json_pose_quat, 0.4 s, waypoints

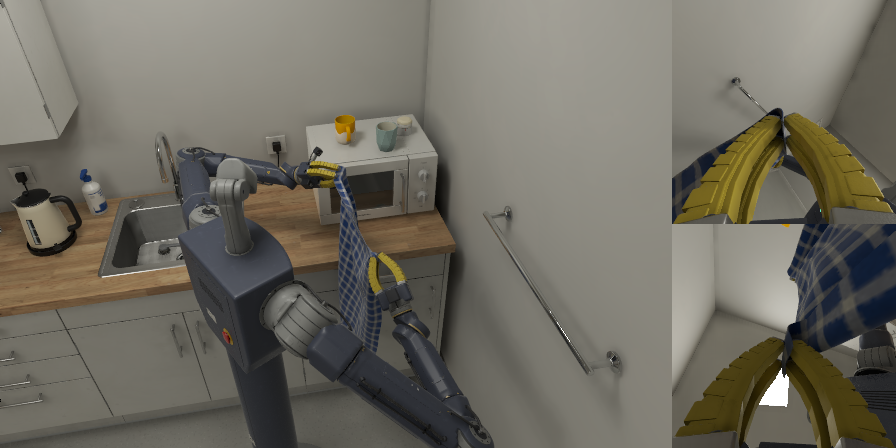R 395 -82 1180, 20 81 55, -79 47 -40, 1. L 504 228 1269, 28 -90 33, -56 13 82, 1. Camera -364 -940 2176, 46 64 -61, 79 -61 -5
{"right": {"position": [0.395, -0.082, 1.180], "rotation": [0.806, -0.374, 0.288, 0.357], "gripper": 0.001}, "left": {"position": [0.504, 0.228, 1.269], "rotation": [0.750, 0.574, -0.063, 0.323], "gripper": 0.001}}

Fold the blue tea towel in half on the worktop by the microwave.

{"right": {"position": [0.399, -0.060, 1.250], "rotation": [0.656, -0.435, 0.307, 0.535], "gripper": 0.000}, "left": {"position": [0.516, 0.243, 1.329], "rotation": [0.750, 0.567, -0.052, 0.338], "gripper": 0.000}}
